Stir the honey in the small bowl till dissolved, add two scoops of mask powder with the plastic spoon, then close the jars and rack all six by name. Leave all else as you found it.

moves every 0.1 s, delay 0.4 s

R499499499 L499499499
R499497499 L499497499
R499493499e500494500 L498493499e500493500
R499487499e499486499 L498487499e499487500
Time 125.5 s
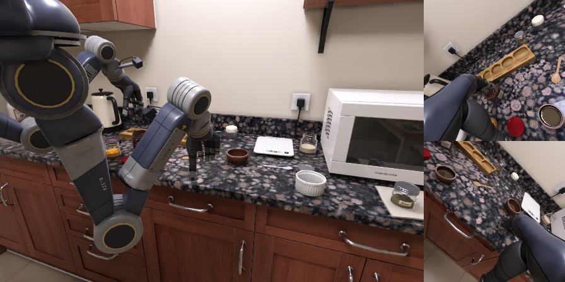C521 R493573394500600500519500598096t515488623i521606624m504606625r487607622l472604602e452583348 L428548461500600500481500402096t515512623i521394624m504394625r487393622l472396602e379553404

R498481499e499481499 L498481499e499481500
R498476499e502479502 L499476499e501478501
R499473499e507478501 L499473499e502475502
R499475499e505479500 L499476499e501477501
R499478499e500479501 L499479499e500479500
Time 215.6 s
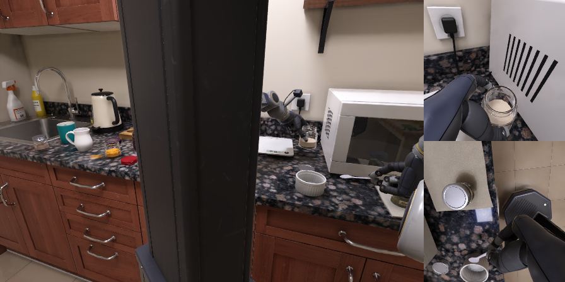C521 R609578382461545580521589460000t515539624i517551625m506545562r490543556l478542551e567546298 L599580475555577467449500414062t515492625i524414625m506416625r490459558l479461553e500536418

L482492458500516500500e495506478
L487494468500512500500
L491496480499508500500
L496498490
hold
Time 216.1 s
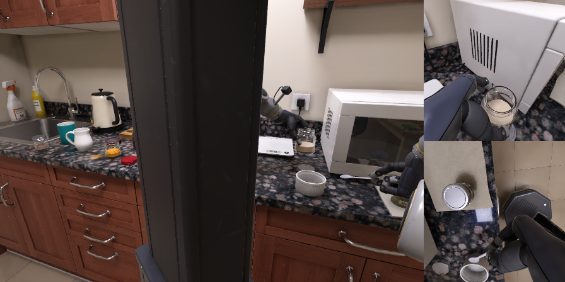C521 R609578382461545580521589460000t515539624i517551625m506545562r490543556l478542551e567546298 L586574448541577451423500437062t515492625i524415625m506416625r490458557l478459551e492542400

hold
hold
hold
hold
L498499499
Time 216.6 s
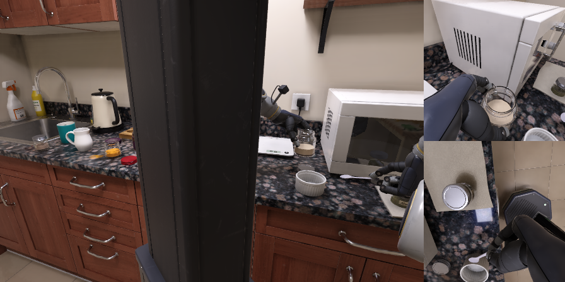C521 R609578383461545580521589460000t515539624i517551625m506545562r490543556l478542551e567546298 L584573443537577448419500442062t515492625i524415625m506416625r490458556l478459551e492543397

L498500499
Lt504464493i498516499r500499499l500499500
hold
hold
B499502503
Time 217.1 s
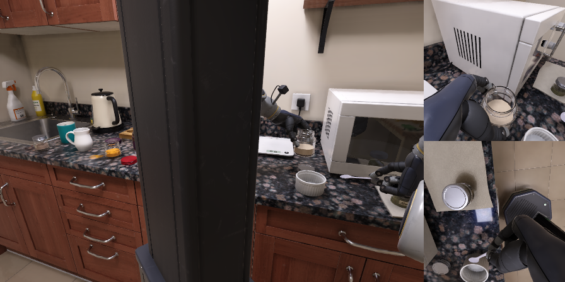C521 R609578382461545580521589460000t515539624i517551625m506545562r490543556l478542551e567546298 L583573443537577447418500442062t515492625i524415625m506416625r490458556l478459551e492543397

B495509511
B490519523
B484529536
B479537547
B474545556
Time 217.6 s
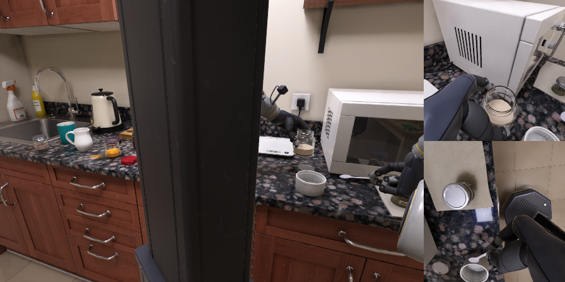C521 R608578384460545580521589460000t515539624i517551625m506545562r490543556l478542551e566546300 L581574444538577448419500441062t516492625i524414625m506416625r490457556l478458551e490543397

B471550564
L499498498t501464493 B468554569
B466556572
B466556572
Rt500508497 B467555571
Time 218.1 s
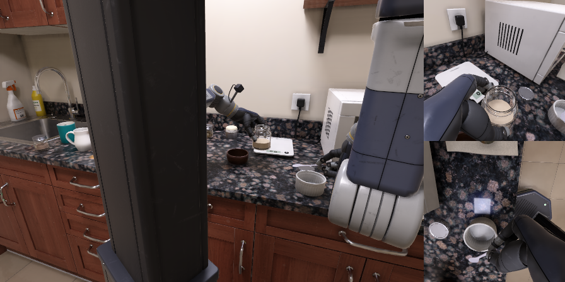C521 R572578409446545571529589465000t515539624i517551625m506545562r490543556l478542551e548546318 L535574463547577456432500427062t516492625i524414625m506416625r490457556l478458551e455543399

B469552568
B471548562
B475542553
B481534543
B486525533
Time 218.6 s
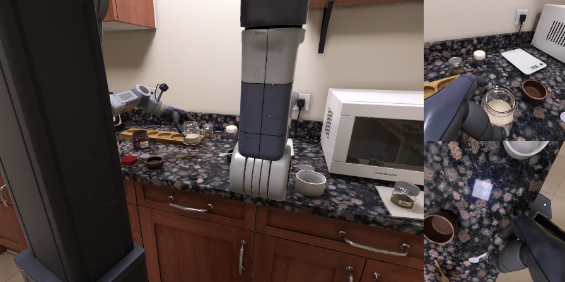C521 R515578432429546554537589474000t515539623i517552625m506545562r490543556l478542551e517546338 L465573474557576470454500411062t515492625i524414625m506416625r490457556l478458551e405543391

B491516521
B497507509
hold
hold
hold
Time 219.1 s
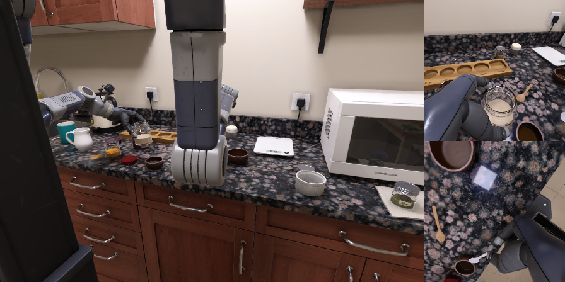C521 R482578437422546543541589480000t515539623i517552625m506545562r490543556l478542551e497546345 L426573471561576479467500405062t515492625i524414625m506416625r490457556l478458551e379543381

hold
hold
hold
L500499499
hold
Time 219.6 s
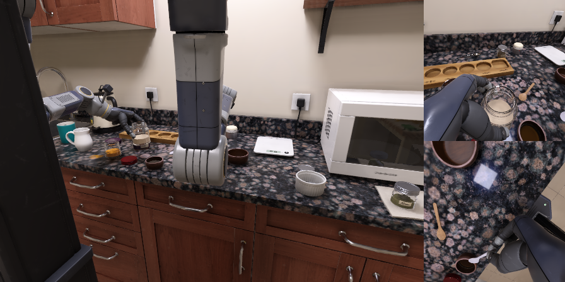C521 R483578438422545543540589480000t515539623i517552625m507545562r490543556l478542551e497546345 L427574472561577479467500405062t515492625i524414625m506416625r490457556l478458551e379543381

Rt502508498
R500498499 L501499497501499501500
R495491503499498498500 L502499492503494505500
R489482507497495495500 L503497488506489510500
R487474510495493494500 L505496486508486512500e587503468
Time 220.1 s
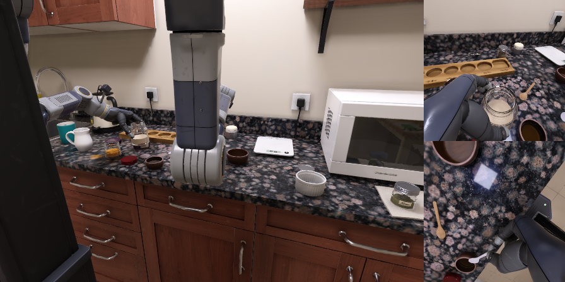C521 R482578438422545542541589480000t515539623i517552625m506545562r490543556l478542551e497546345 L426574472561576479468500405062t515492625i524414625m506416625r490457556l478458551e379543381

R487469511495492493500 L506497486508484513500e586492467
R486465514494491492500 L507501482507483515500e571481462
R481460518493490491500 L505499482508482517500e565471458
R480462518493490491500 L503499482508483516500
R484472512496492494500e508483539 L501499486506488512500
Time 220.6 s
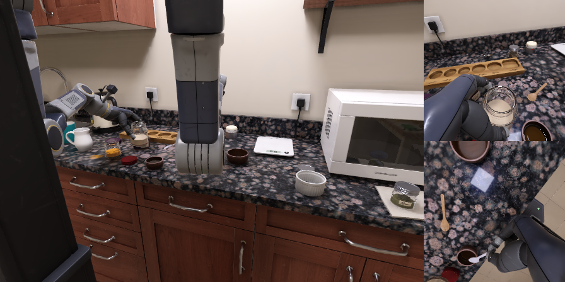C521 R477568442422554532550584479000t515539624i517552625m507545562r490543556l478542551e498544357 L428573467550587499487506401062t515492625i524414625m506416625r490457556l478458551e411544367

R489481507498495497500e528485527 L501499490504492508500
R494486505497497497500e536483524 L502499492504493507500
R496488504497497497500e529481523 L503499493504493507500
R495487504498496497500e522480522 L503499492503492507500
R491485506498495497500e518477525 L503500489505488510500
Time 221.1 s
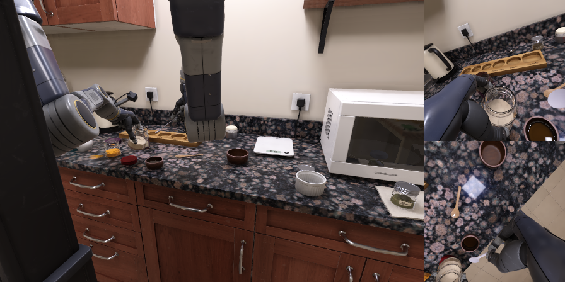C521 R468552449427567515564574480000t515539624i517552625m507545562r490543556l478542551e502536380 L428574461525595520511518402062t515492625i524414625m506416625r490457556l478458551e436529350

R489483507497495496500e514473527 L504501485508484514500
R493488504e508480519 L505499487508486513500
L505498491505491509500
R499499499 L504498495505494506500e514479506
L502499495504495505500e504491500
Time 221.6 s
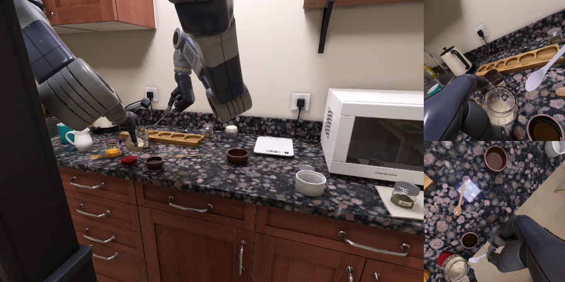C521 R465545452431572506570568481000t515539624i517552625m507545562r490543556l478542551e514523394 L429574456503595532526530408062t515492625i524414625m506416625r490457556l478458551e454510345

L499501494501495504500e501497499
L498501495
L499500498
hold
hold
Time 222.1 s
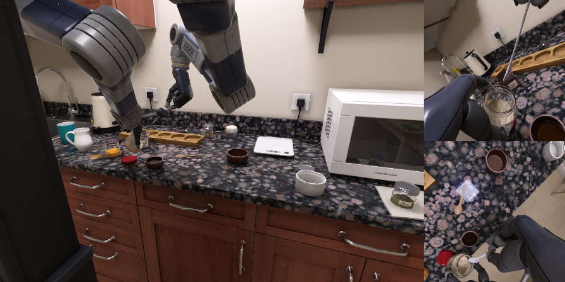C521 R464543452431573505571568481000t515539624i517552625m507545562r490543556l478542551e514522395 L430574453486591538534541415061t515492625i524414625m506416625r490457556l478458551e461498346

hold
hold
L498499500
hold
hold
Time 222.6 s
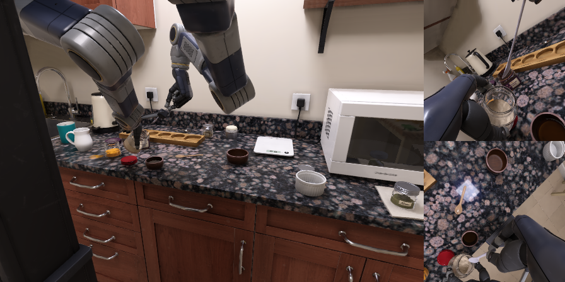C521 R464543452431573505571568481000t515539624i517552625m507545562r490543556l478542551e514522395 L430574453486591538534541415061t515492625i524414625m506416625r490457556l478458551e461498346

hold
R494505498499501499500
R487512496498502498500
R483516495498502498500
R483516496498502498500
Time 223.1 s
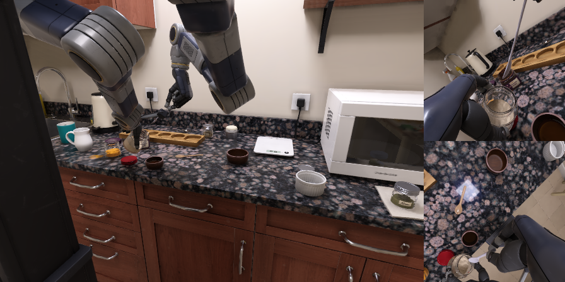C521 R464543452431573505571568481000t515539624i517552625m507545562r490543556l478542551e514522395 L430574454486591538534541415061t515492625i524414625m506416625r490457556l478458551e461499347

R484514497499501498500
R486513497499501499500
R488513498 Lt503464493i498517499
R490513499
R490513499
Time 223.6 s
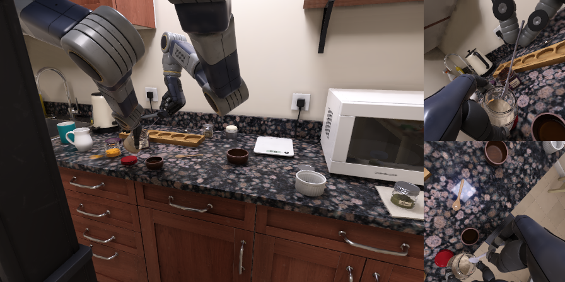C521 R457551451434575505572565477000t515539624i517552625m507545562r490543556l478542551e510523395 L430574454486591538534541415061t515492625i524414625m506416625r490457556l478458551e461498347

R490513500
R490513500
R490512500
R491511500
R492509499
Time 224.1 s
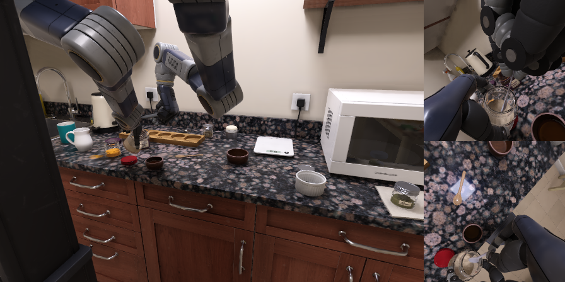C521 R451559451434575505572565476000t515539624i517552625m507545562r490543556l478542551e506525395 L430574454486591538534541415061t516492625i524415626m506416625r490457556l478458551e461499347

R493508499
R493508500
R493507500501500503500
R494505499502500507500e505504494
R496503499502500513500
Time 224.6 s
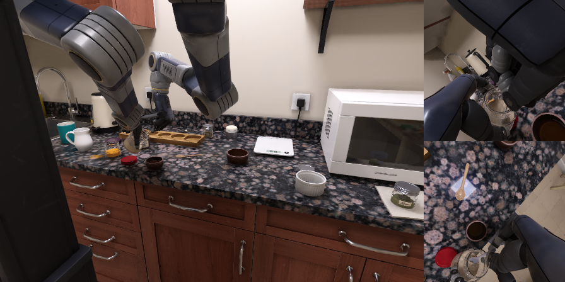C521 R446565451434575505572565476000t515539624i517552625m507545562r490543556l478542551e504525394 L430574454486591538534541415061t516492625i524415626m506416625r490457556l478458551e461499347

R498501499502500516500
R503502498502500517500
R508503498502500516500
R511501498502500514500
R512498497502500510500
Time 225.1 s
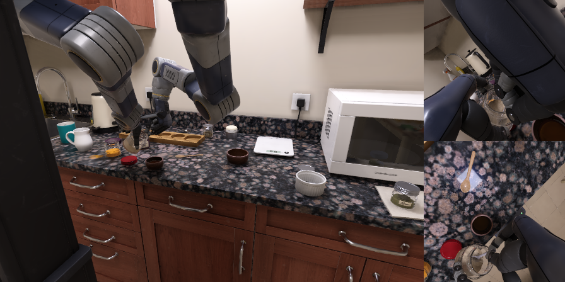C521 R443567452423563506560577477000t515539624i517552625m507545562r490543556l478542551e506529390 L430574454486591538534541415061t515492625i523415626m506416625r490457556l478458551e461499347

R513496497502500507500
R513496497501500506500 Lt501464493
R513495498500500504500
R513494498500500503500
R514493498501500503500
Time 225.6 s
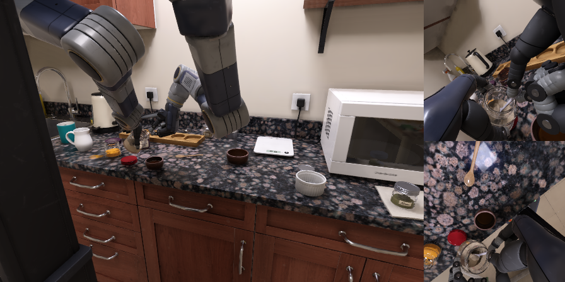C521 R449566451410543508541589480000t515539624i517552625m507545562r490543556l478542551e510535380 L430574454486591538534541415061t516492625i523415626m506416625r490457556l478458551e461498347

R514493497501500503500
R513492497500500503500
R512491496500500503500
R511491496500500503500
R510493497500500502500
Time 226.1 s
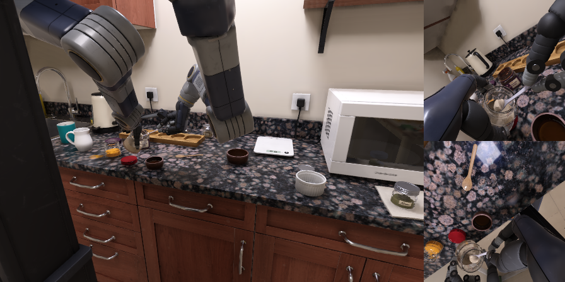C521 R457563450407537509535592481000t515539624i517551625m507545562r490543556l478542551e513536377 L430574454486591538534541415061t515492625i523415626m506416625r490457556l478458551e461498347

R506496498
hold
R499499499
R499499499
hold
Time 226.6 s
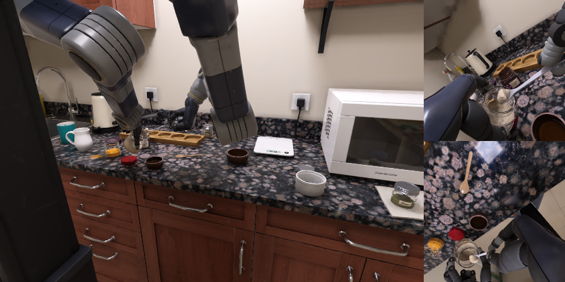C521 R463559449406533509531593481000t515539624i517551625m507545562r490543556l478542551e514536375 L430574454486591538534541415061t515492625i523415626m506416625r490457556l478458551e461498347

hold
R506502501500499501500
R513506503500497500500
R516509503500497499500 Lt500464493m500519496
R514511502500497498500
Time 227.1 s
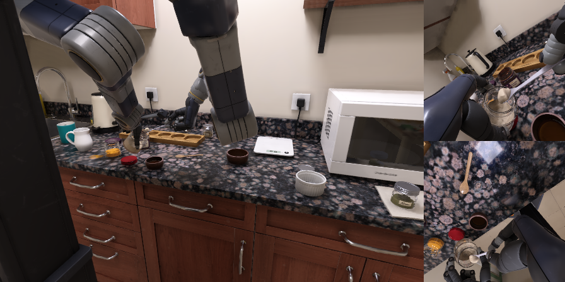C521 R463559449406533509531593481000t515539624i517551625m507545562r490543556l478542551e514536375 L430574454486591538534541415061t515492625i523415626m506416625r490457556l478458551e461498347

R508515501500498492500e506496504
R501519500499499486500
R495520500499500483500
R491520501499500482500
R489518501498500482500
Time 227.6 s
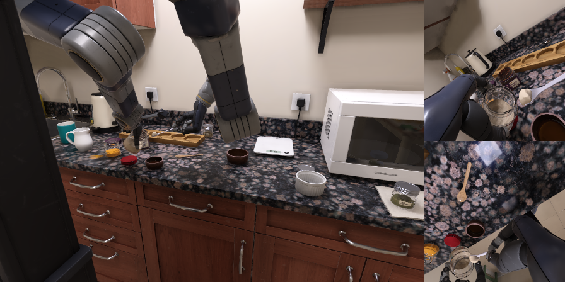C521 R470565451407537504536592482000t515539624i517551625m506545562r490543556l478542551e517535377 L430574454486591538534541415061t514492625i523415626m506416625r490457556l478458551e461498347

R489514500498500482500
R488507500499500481500
R487500500499500481500
R485495500499500482500
R484494500499500482500
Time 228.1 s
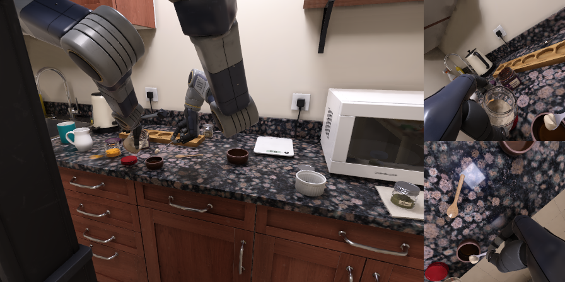C521 R466576451424565502564574480000t515539624i517551625m507545562r490543556l478542551e514532383 L430574454486591538534541415061t514492625i523415626m506416625r490457556l478458551e461498347

R484494500498500482500
R485494500498500482500 Lt503464493
R486494500499500483500
R488495499499500485500
R493496498500500491500
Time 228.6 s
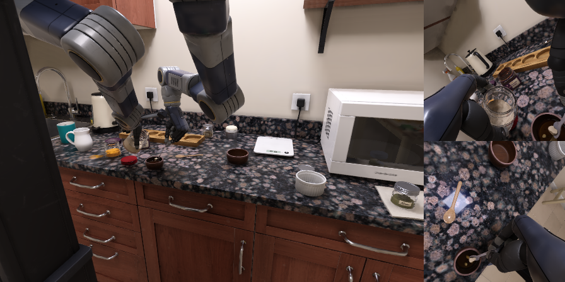C521 R460576452451587500585548479000t515539624i517551625m507545562r490543556l478542551e505525394 L430574454486591538534541415061t514492625i523415626m506416625r490457556l478458551e461498347

hold
hold
R501500499
hold
hold
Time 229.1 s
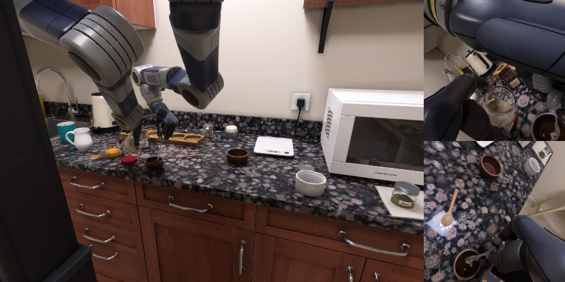C521 R456574452471596499593528478000t515539624i517551625m507545562r490543556l478542551e495520400 L430574454486591538534540415061t515492625i523415626m506416625r490457556l478458551e461498347

hold
hold
R505490500501499504500
R510482502502497508500e521502498
R513478501503497510500
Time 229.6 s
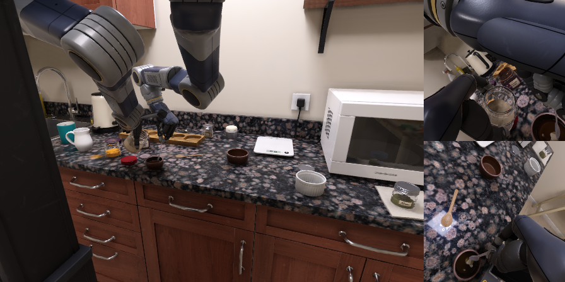C521 R456574452471596499593529478000t515539624i517551625m507545562r490543556l478542551e496520400 L430574454486591538534541415061t515492625i523415626m506416625r490457556l478458551e461498347

R515478499504496510500
R515477497504496511500
R514476497504496511500
R513476498503496510500
R510476498503497510500
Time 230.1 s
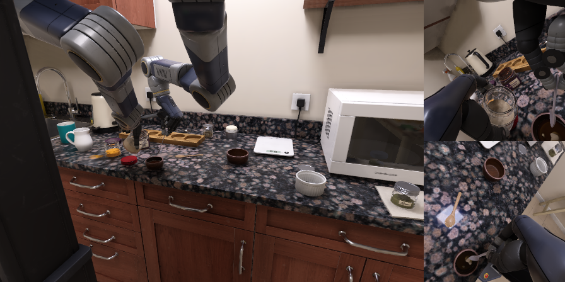C521 R461566453458591501589542484000t515539624i517551625m507545562r490543556l478542551e505522397 L430574454486591538534540415061t515492625i523415626m506416625r490457556l478458551e461498347

R503477497502499509500
R495477495501502508500
R490476495501503508500e501497503
R488479495501503508500
R488493497501502506500
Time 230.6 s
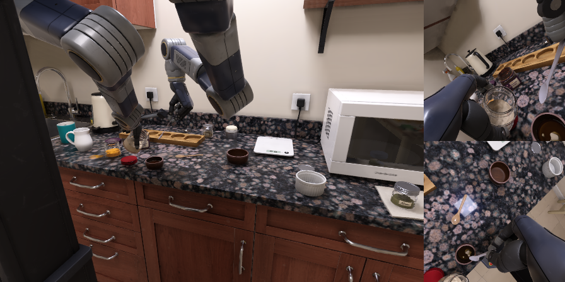C521 R466552452441581504580559492000t515539624i517551625m507545562r490543556l478542551e514525393 L430574454486591538534541415061t515492625i523415626m506416625r490457556l478458551e461498347

R487508498500501504500
R487516500500500504500
R488517501500500503500
R490516500
R490514500
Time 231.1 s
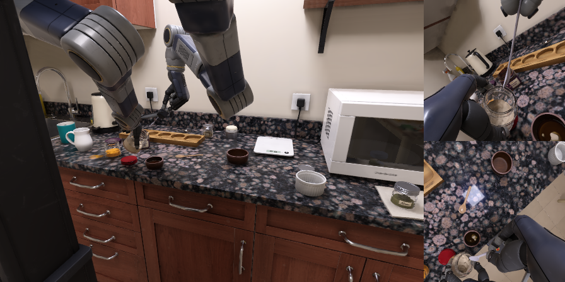C521 R460546451432573508572569489000t515539624i517551625m507545562r490543556l478542551e513525392 L430574453486591538534541415061t515492625i523415626m506416625r490457556l478458551e461498347

R489513501501500499500
R489513501
R489513501500500498500
R489513500
R490511500
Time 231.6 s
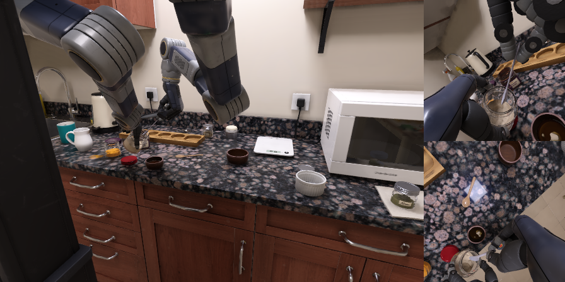C521 R455554452430571507570570490000t515539624i517551625m506545562r490543556l478542551e510527390 L430574454486591538534541415061t515492625i523415626m506416625r490457556l478458551e461498347

R492510500
R494509500
R494509499
R494509499
R494508500500500501500
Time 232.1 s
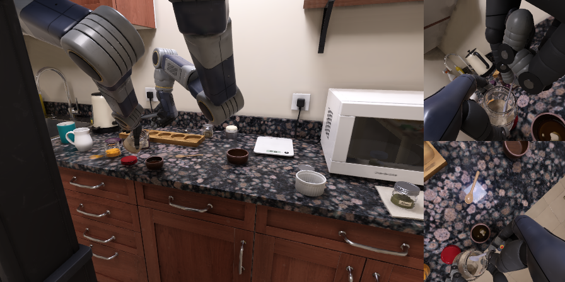C521 R449562453432572507572569490000t515539624i517551625m507545562r490543556l478542551e507528391 L430574454486591538534541415061t515492625i523415626m506416625r490457556l478458551e461498347

R494506500501500506500
R495504500502500512500e507507489
R498504499502500516500e509510484
R500503499503500517500e508512481
R504502498503500516500
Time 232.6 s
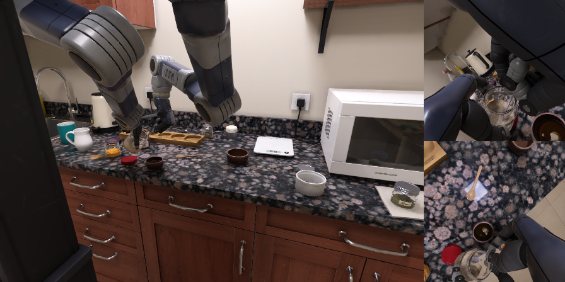C521 R446566453429570508569572490000t515539624i517551625m507545562r490543556l478542551e506529389 L430574454486591538534541415061t515492625i523415626m506416625r490457556l478458551e461498347

R509501497502500515500
R512500497501500513500
R512499497501500510500
R512497497501500507500
R513495497501500505500
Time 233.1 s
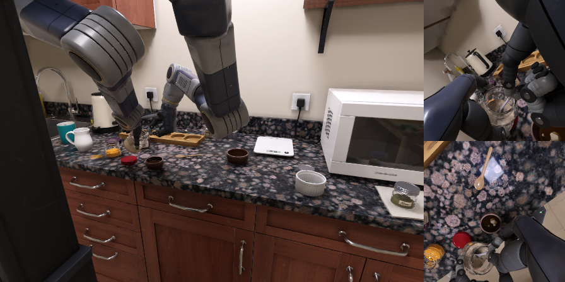C521 R447567453412546510545589493000t515539624i517551625m507545562r490543556l478542551e510535379 L430574454486591538534541415061t515492625i523415626m506416625r490457556l478458551e461498347

R513495496501500504500
R514495497501500503500
R514494497500500503500
R513493497500500503500
R513492497501500503500
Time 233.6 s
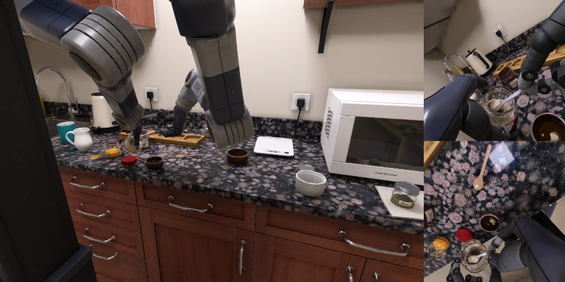C521 R454565452406533511533594495000t515539624i517551625m507545562r490543556l478542551e512538373 L430574454486591538534541415061t515492625i523415626m506416625r490457556l478458551e461498347

R512492497501500502500
R511492498500500502500
R510492498500500503500
R506495499
Lt504464493
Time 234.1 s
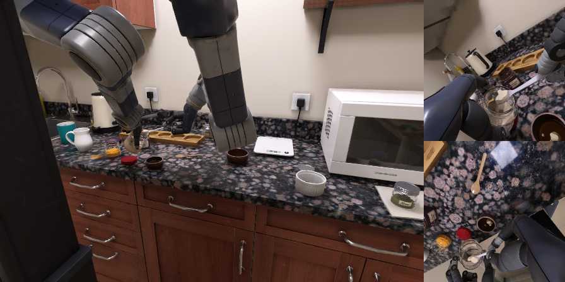C521 R461561451405528511528596496000t515539624i517551625m507545562r490543556l478542551e513539370 L430574454486591538534541415061t515492625i523415626m506416625r490457556l478458551e461498347

hold
hold
hold
hold
Lt501464493
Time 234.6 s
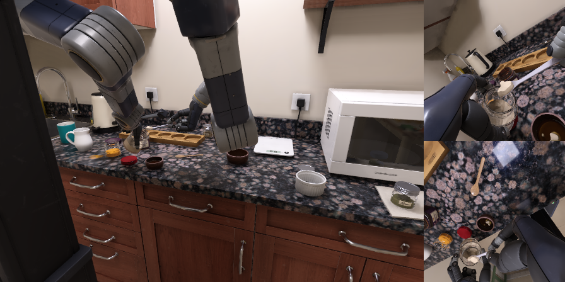C521 R464559450404525511525597496000t515539624i517551625m507545562r490543556l478542551e514539370 L430574454486591538534541415061t516492625i523415626m506416625r490457556l478458551e461498347

hold
hold
R506502501500499500500
R513505503500498500500 Lt500464493
R516508503500497499500
